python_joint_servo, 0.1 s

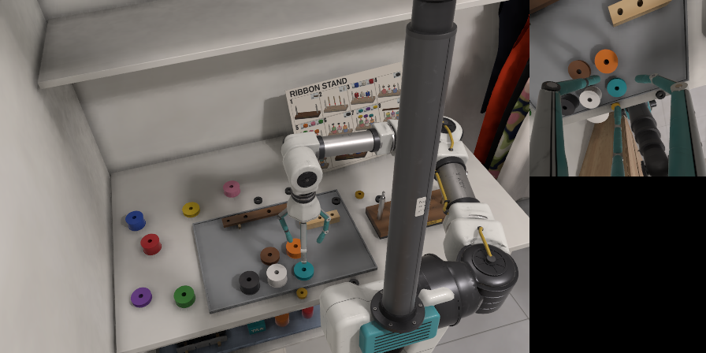R joints 100 22 -86 109 -86 95 47, 410 37 95, 0 -1 -100, -75 -66 0, 76, tips 0 -45 199, 39 22 200, -39 22 200. Torso joints 255. Base. Camera -339 273 1133, 70 -13 -70, -25 -97 -7
arm.servo_j([1.738, 0.376, -1.498, 1.905, -1.508, 1.651, 0.815])
arm.gripper.move(0.076)
arm.move_thumb(0.000, -0.045, 0.199)
arm.move_index(0.039, 0.022, 0.200)
arm.move_middle(-0.039, 0.022, 0.200)
torso.move(0.255)
base.move(0.000, 0.000, 0.000)

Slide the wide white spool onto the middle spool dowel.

arm.servo_j([1.716, 0.275, -1.511, 1.865, -1.538, 1.628, 0.691])
arm.gripper.move(0.077)
